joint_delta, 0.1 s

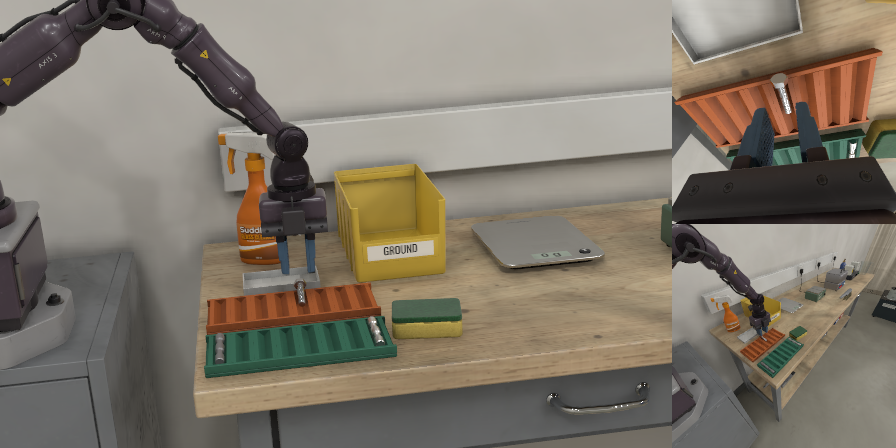R joints 13 53 17 91 -22 39 -71, 455 -7 72, 0 0 -100, 100 -7 0, 26. Camera 397 -1307 547, 9 95 -31, 99 -11 -7

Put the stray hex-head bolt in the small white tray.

R496519496493493488496504
